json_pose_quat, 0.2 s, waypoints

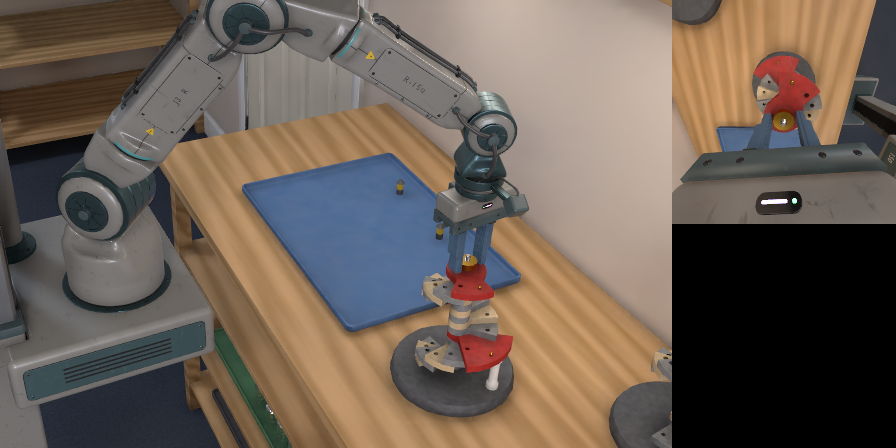R 514 -277 230, 0 0 -100, -100 -8 0, 35. Base. Camera -186 -1152 1024, 40 73 -56, 89 -46 3
{"arm": {"position": [0.514, -0.277, 0.230], "rotation": [0.000, 0.736, -0.677, 0.000], "gripper": 0.035}, "base": [0.000, 0.000, 0.000]}

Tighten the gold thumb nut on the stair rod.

{"arm": {"position": [0.514, -0.276, 0.230]}}
